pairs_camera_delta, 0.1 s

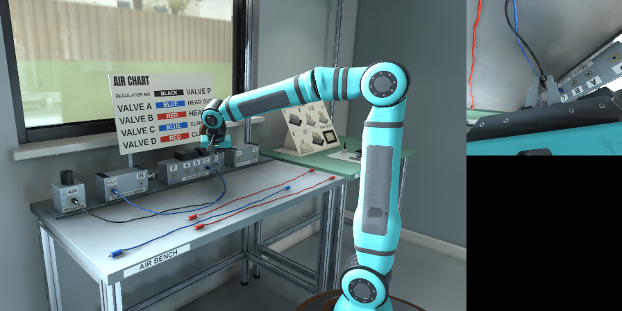R -66 31 1386, -3 78 62, -100 1 -5, 13. Camera 483, 1 -97 -25

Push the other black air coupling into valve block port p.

position x=-41 y=+4 z=-12 rotation rx=-0.1 ry=-11.7 rz=-2.6 grip=-13
